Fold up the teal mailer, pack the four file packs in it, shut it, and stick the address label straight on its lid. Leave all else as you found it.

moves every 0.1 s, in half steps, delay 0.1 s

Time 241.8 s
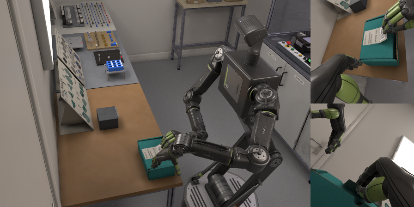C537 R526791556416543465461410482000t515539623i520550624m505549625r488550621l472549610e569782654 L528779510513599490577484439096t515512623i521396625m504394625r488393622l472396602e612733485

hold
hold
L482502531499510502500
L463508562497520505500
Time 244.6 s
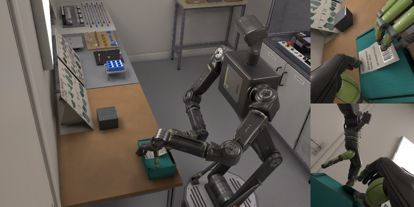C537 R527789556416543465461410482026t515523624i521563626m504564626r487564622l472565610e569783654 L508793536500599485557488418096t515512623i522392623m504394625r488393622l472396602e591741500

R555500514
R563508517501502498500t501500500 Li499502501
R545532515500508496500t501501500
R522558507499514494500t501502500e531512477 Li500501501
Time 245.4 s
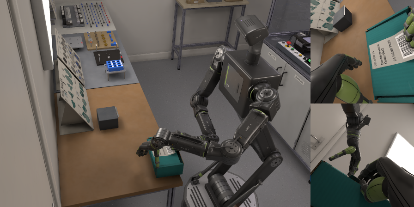C537 R539799559415545472456411488000t514556614i521567626m504567626r487566622l472568610e580787650 L509793537500599484557487419096t515512623i521396625m504394625r488393622l472396602e591741501

R487544501505502496500t503451511i500498499m499498499r500499500
Rt504446511m499497499
Rt505442510i500497499
Rt507441509m500497499
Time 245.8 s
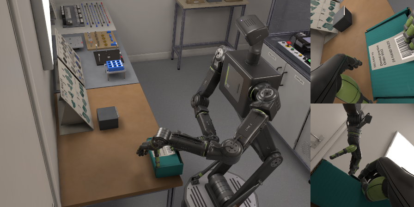C537 R539799559415546473456411489000t514556614i521567625m504567626r487566622l472568610e580787650 L509793537500599484557487419096t515512623i521396625m504394625r488393622l472396602e591741501

R487544501t508441509 L496502495
Rm500497499 L493504493
Rt508442508i500498500 L489506491
Rt509442508m501498500
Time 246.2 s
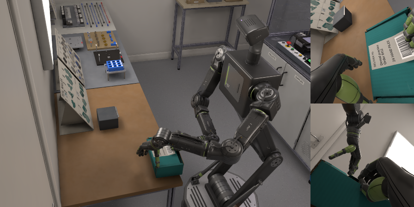C537 R539798559415546473456411489000t518554615i521565625m504565625r487566622l472568610e580787650 L508793536500599484557487419096t515512623i521396625m504394625r488393622l472396602e590741501

R495502497500500500500t508443509i500497500m501497500r500499500l500499500 L497502498
Rt501443509
Rt502450505i501500500m499500500
Rt503454503i500502500m500502500
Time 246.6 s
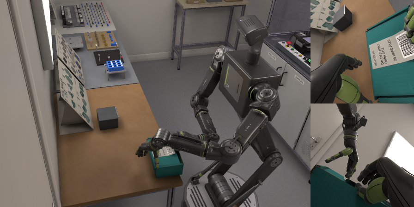C537 R539795559415545472456411491006t520541621i521562625m504562625r487565622l472567610e579787650 L508794536500599484557487419096t515512623i521396625m504394625r488393622l472396602e590741501

Rt502454503
R497526501
R498524499t501454503
R498522499t500454503
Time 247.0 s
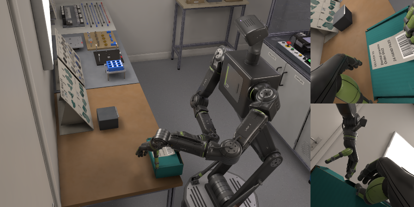C537 R539795559415544472456410491009t521540620i521564625m504564625r487565622l472567610e579787650 L508794536500599484557487419096t515512623i521396625m504394625r488393622l472396602e590741501

R497522501t499454503
R497522501t498454503
R497520501t497454502
R496520502t496454502
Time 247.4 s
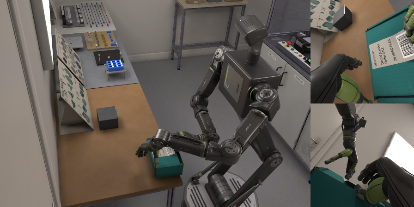C537 R539794559415544472456410491012t519537622i521564625m504564625r487565622l472567610e579787650 L508794536500599484557487419096t515512623i521396625m504394625r488393622l472396602e590741501

R498520503t495455501
R498520503t495457501
R497520505t494458500
hold
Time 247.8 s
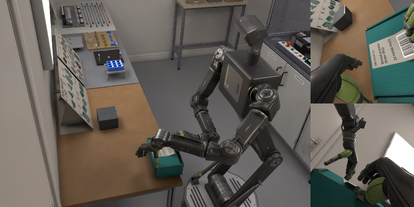C537 R539793559415544472456410491015t518534623i521564625m504564625r487565622l472567610e579787651 L508794536500599484557487419096t515512623i521396625m504394625r488393622l472396602e590741501

hold
Rt497461501
Rt497463501
Rt495464501
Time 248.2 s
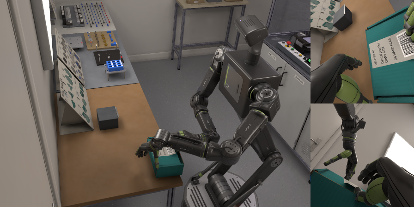C537 R539793559415544472456411491017t519532622i521564625m504564625r487565622l472567610e579787651 L508794536500599484557487419096t515512623i521396625m504394625r488393622l472396602e590741501

R495524504t495465501
Rt495466502
Rt496467502
Rt496467502
hold
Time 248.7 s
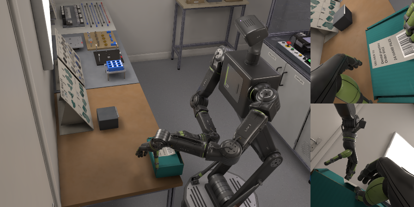C537 R539793559415545472456411490015t518534622i521564625m504564625r487565622l472567610e579787651 L508794536500599484557487419096t515512623i521396625m504394625r488393622l472396602e590741501

hold
hold
hold
Rt496465502
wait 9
Rt496464502
hold
Rt496464503
